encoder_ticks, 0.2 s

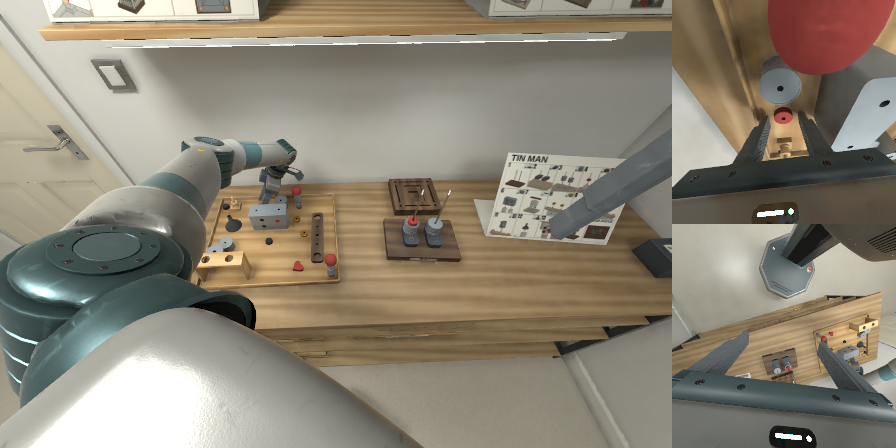R joints 104 36 -64 124 -59 99 -99, 410 -106 1360, -4 19 -98, -26 95 19, 128. L joints 57 50 -87 43 -110 78 -46, 523 712 818, -33 33 -88, -71 -70 0, 52. Torso joints 864. Base. Head 36 51. Camera 118 47 1583, 50 37 -78, 59 -81 0
3230,2458,1325,3460,1377,3179,925,128,2697,2621,1062,2535,792,2933,1528,52,864,0,0,2048,2461,2627

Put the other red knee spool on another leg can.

3231,2458,1325,3460,1378,3179,926,128,2694,2618,1062,2528,791,2928,1526,52,864,0,0,2048,2461,2627
